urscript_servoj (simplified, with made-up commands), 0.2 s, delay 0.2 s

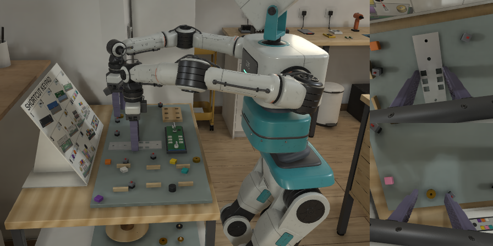R joints 96 31 -100 59 -83 87 -137, 600 -265 45, 0 -1 -100, 26 97 0, 66. L joints 102 1 -112 63 -69 76 57, 530 -9 24, 0 0 -100, -1 -100 0, 58. Torso joints 328. Base. Camera 460 1183 653, -8 -90 -42, -100 8 1
right: servoj([1.6717, 0.5433, -1.7390, 1.0352, -1.4432, 1.5161, -2.3969])
right: rq_move(124)
left: servoj([1.7719, 0.0166, -1.9594, 1.1007, -1.2086, 1.3288, 0.9921])
left: rq_move(139)
set_torso([0.328])
set_base([0.000, 0.000, 0.0000])

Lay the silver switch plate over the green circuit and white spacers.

right: servoj([1.6722, 0.5442, -1.7389, 1.0369, -1.4433, 1.5161, -2.3960])
left: servoj([1.7852, 0.0199, -1.9511, 1.1039, -1.2023, 1.3417, 0.9919])
left: rq_move(150)
